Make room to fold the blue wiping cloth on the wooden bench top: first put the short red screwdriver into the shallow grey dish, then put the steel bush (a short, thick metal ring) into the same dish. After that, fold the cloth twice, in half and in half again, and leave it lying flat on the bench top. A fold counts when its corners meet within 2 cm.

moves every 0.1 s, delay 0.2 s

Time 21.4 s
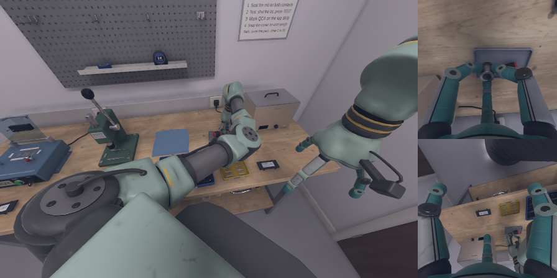C546 R561574295500600500417500556142t500418647i571541647m429541647e617528255 L525632396499600503416501446020t500516646i515491647m483489647e522577323

hold
Li485507492
L498498500
hold
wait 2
L498507499
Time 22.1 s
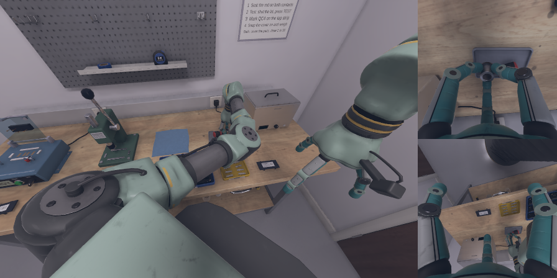C546 R561574295500600500417500556142t500418647i571541647m429541647e617528255 L524632396499600503416501446020t500516646i515491647m483489647e522577323

L498515500
L498522500
L499523500
L499520499
L499515499
L499508499
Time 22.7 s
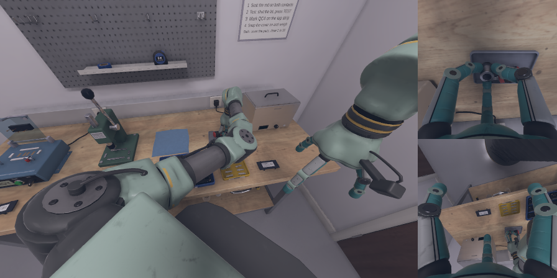C546 R561574295500600500417500556142t500418647i571541647m429541647e617528255 L524639396499600503416501446020t500516646i515491647m483489647e520581323

hold
Lt501490496i485507492m517507492
hold
hold
Lt500495498i492504496m509504496
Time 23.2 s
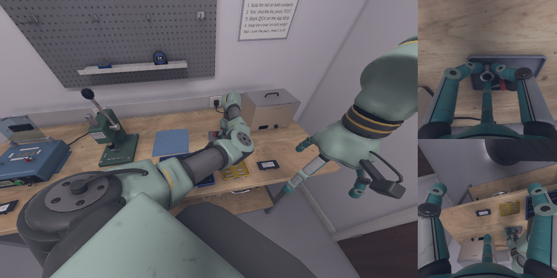C546 R561574295500600500417500556142t500418647i571541647m429541647e617528255 L524643396499600503416501446020t500516646i515491647m483489647e519583324

Lt500500499i499500500m500501500
Lt500502500i501499500m499500500
Lt500503500i503498500m497499500
Lt500503500i504498500m497498500
Lt500504500i504498500m497498500
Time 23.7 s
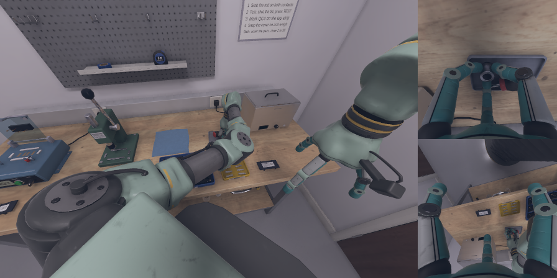C546 R561574295500600500417500556142t500418647i571541647m429541647e617528255 L524643396499600503416501446022t500518647i516490647m482489647e519583324

Lt500504500m498499500
Lm500501500
hold
hold
hold
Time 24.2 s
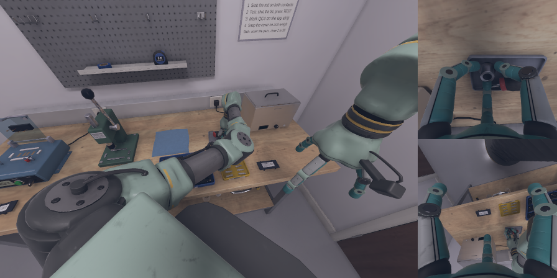C546 R561574295500600500417500556142t500418647i571541647m429541647e617528255 L524643396499600503416501446031t500523647i520488647m479488647e519583324

hold
L497485499t500505500i504498500m496498500
L493472498500499500500
L483462498500495500500
L471465496500491500500
L458472497499485499500
L448481497499482499500
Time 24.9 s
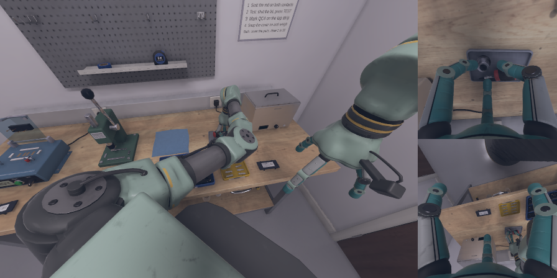C546 R561574295500600500417500556142t500418647i571541647m429541647e617528255 L519633396499600503418501442040t500528647i524486647m476486647e521578323

L440489498499479499500
L437493498499479500500
L436497498498478500500
L438499497498479500500
L443501497499481500500
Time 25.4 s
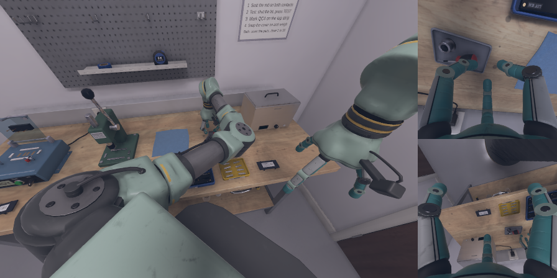C546 R561574295500600500417500556142t500418647i571541647m429541647e617528255 L497627395500600502437502422040t500528647i524486647m476486647e519577327

L451502497499484500500
L462501498499487500500
L473501498499491500500
L485499499500495500500
L493499498
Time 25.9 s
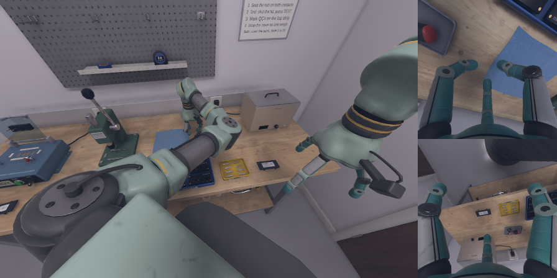C546 R561574295500600500417500556142t500418647i571541647m429541647e617528255 L474629395501600500460500408040t500528647i524486647m476486647e511577334

hold
hold
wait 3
L501499499
hold
hold
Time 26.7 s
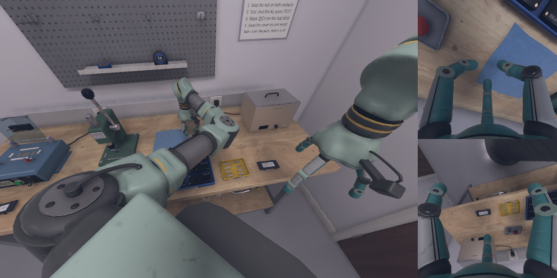C546 R561574295500600500417500556142t500418647i571541647m429541647e617528255 L471629394500600500463500407040t500528647i524486647m476486647e509577335

hold
L499510498500501501500
L497522497500503501500
L496532497500504501500
L496533498501504500500
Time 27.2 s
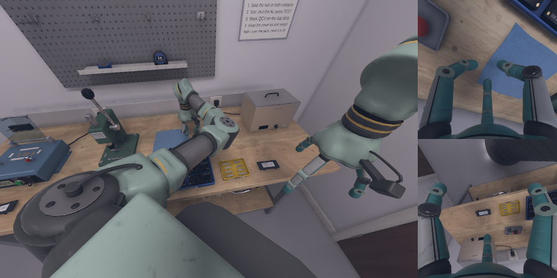C546 R561574295500600500417500556142t500418647i571541647m429541647e617528255 L471631395500600500462500407040t500528647i524486647m476486647e509578335

L498529498
L499523498
L499512498
hold
hold
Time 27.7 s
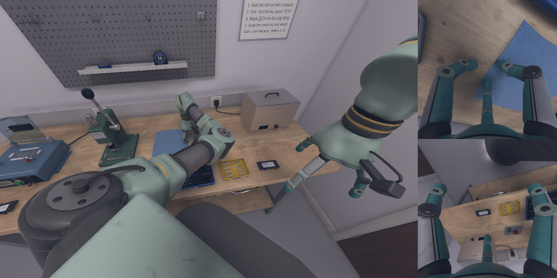C546 R561574295500600500417500556142t500418647i571541647m429541647e617528255 L470645394499600500458500409040t500528647i524486647m476486647e506588333

hold
hold
L500500499m500500499
L500501499
hold
hold
Lm500500501
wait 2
Lt500495500i496503500m504502500
hold
Li495503500m504503500
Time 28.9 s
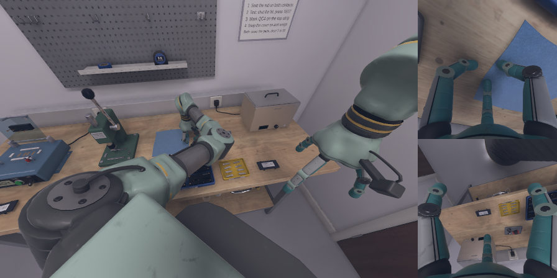C546 R561574295500600500417500556142t500418647i571541647m429541647e617528256 L470645394499600501459500409039t500528646i524486647m476486647e506588333

Lt500495500i495503500m504503500
Lt500496500i495502500m504502500
Lt500496500i495502500m504502500
Lt500496500i495503500m504502500
Lt500496500i495503500m504502500
